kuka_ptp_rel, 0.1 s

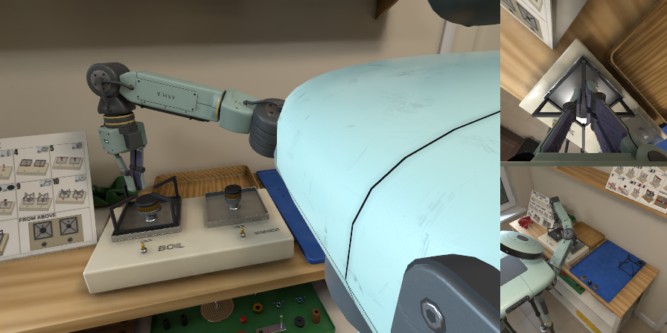R joints -13 116 -88 60 -68 105 29, 646 434 155, 0 0 -100, 74 -68 0, 6. Torso joints 580. Base. Camera 6 233 443, 91 -13 -39, -15 -99 -4

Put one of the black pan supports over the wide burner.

PTP_REL {A1 0.21, A2 -0.19, A3 -0.04, A4 0.37, A5 -0.07, A6 -0.27, A7 0.09}
GRIP(0.0)
